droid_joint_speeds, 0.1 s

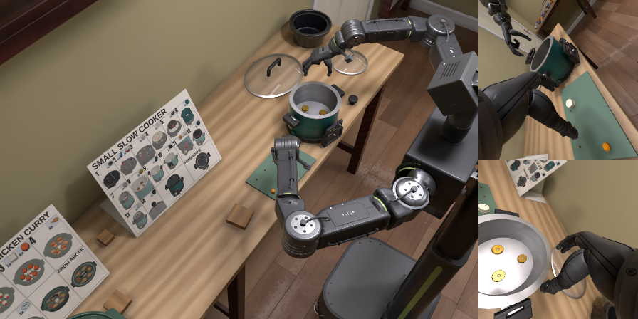R joints 101 56 -94 103 85 -58 20, 562 -199 200, 0 0 -100, 87 50 0, 70, tips 13 -2 104, 20 81 105, 6 81 106, -9 34 55, -19 34 49. L joints 98 62 -101 120 100 -45 -30, 462 143 142, 19 -1 -98, -19 98 -4, 81, tips 12 9 103, 20 -88 105, 5 -89 105, -8 -34 55, -18 -33 50. Torso joints 734. Base. Camera 29 1014 1399, 36 -49 -80, -81 -59 0

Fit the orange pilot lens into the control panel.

[0.00, 0.00, 0.00, 0.00, 0.00, 0.00, 0.00, 0.12, 0.000, 0.000, 0.000, 0.000, 0.000, 0.000, 0.000, 0.000, 0.000, 0.000, 0.000, 0.000, 0.000, 0.000, 0.000, -0.35, 0.19, -0.04, -0.47, 0.45, -0.15, -0.75, 0.01, 0.000, 0.000, 0.000, 0.000, 0.000, 0.000, 0.000, 0.000, 0.000, 0.000, 0.000, 0.000, 0.000, 0.000, 0.000, 0.000, 0.000, 0.000, 0.00]
